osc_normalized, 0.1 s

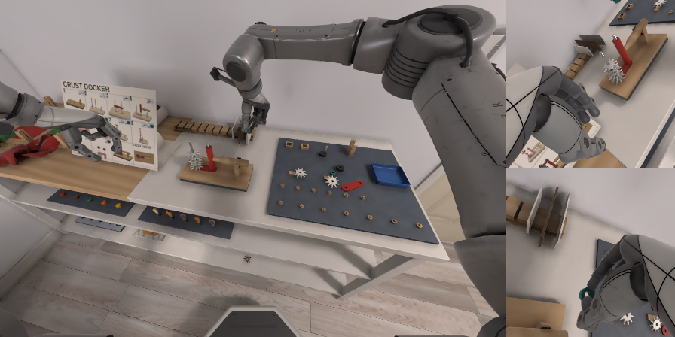R 655 13 179, -20 14 -97, 82 -52 -25, 4, tips 17 36 123, 19 65 123, 7 49 68, -11 47 60. L 511 407 204, 0 0 -100, -78 62 0, 30, tips 15 -28 135, 26 -74 136, 7 -74 135, -11 -44 71. Base. Head 0 46. Camera 136 3 529, 70 0 -72, 0 -100 0

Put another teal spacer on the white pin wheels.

[-0.015, 0.128, 0.011, -0.005, -0.002, 0.051, 1.00, 0.000, 0.000, 0.000, 0.000, 0.000, 0.000, 0.000, 0.000, 0.000, 0.000, 0.000, 0.000, 0.000, 0.000, 0.000, 0.000, 0.000, 0.000, 0.43, 0.000, 0.000, 0.000, 0.000, 0.000, 0.000, 0.000, 0.000, 0.000, 0.000, 0.000, 0.000, 0.000, 0.000, 0.000, 0.000, 0.000]
